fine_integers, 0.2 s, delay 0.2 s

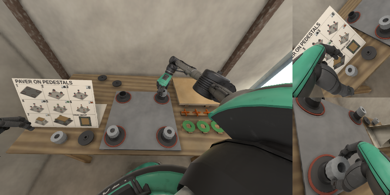R 491 -405 74, 0 0 -100, -34 94 0, 52, tips 15 11 124, 24 78 125, 6 78 125, -10 41 65, -21 39 59. L 401 298 232, 0 0 -100, -71 70 0, 84, tips 15 2 124, 23 -96 126, 6 -96 125, -10 -40 66, -21 -39 59. Base. Head -28 45. Camera 99 -38 585, 58 -33 -74, -47 -88 3
49053,-40454,7437,5439,-30929,-54,5187,1476,1134,12417,2384,7820,12538,629,7823,12500,-966,4064,6520,-2114,3898,5891,40071,29800,23161,-12135,28978,-66,8360,1535,241,12449,2339,-9600,12551,603,-9638,12507,-976,-3981,6604,-2121,-3900,5924,0,0,0,-4872,7851

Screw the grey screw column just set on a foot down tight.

49074,-40458,7145,3029,-31251,-60,3508,1728,4626,11703,2189,5999,12220,544,6102,12080,-963,4062,6097,-2001,4000,5494,40055,29802,23167,-12134,28977,-67,8398,1540,283,12437,2333,-9592,12554,607,-9655,12508,-980,-3980,6614,-2104,-3903,5931,-4,3,0,-4864,7851
